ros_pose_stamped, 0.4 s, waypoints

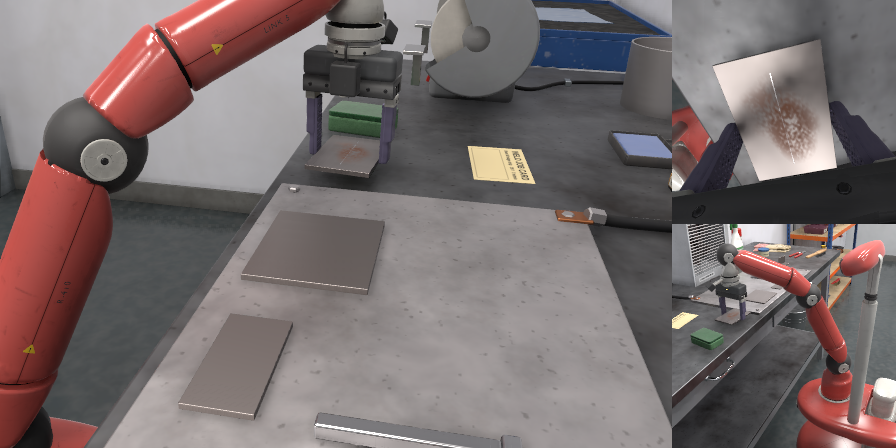R 420 285 931, 0 0 -100, 99 -11 0, 80. Camera 529 -441 1195, -15 88 -45, 98 18 3
pose: {position: {x: 0.4204, y: 0.2845, z: 0.9311}, orientation: {x: 0.743, y: 0.669, z: -0.002, w: 0.001}}
gripper: {position: 0.0796}

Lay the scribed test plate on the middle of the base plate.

pose: {position: {x: 0.4188, y: 0.2822, z: 0.9331}, orientation: {x: 0.746, y: 0.666, z: 0.001, w: -0.001}}
gripper: {position: 0.0697}
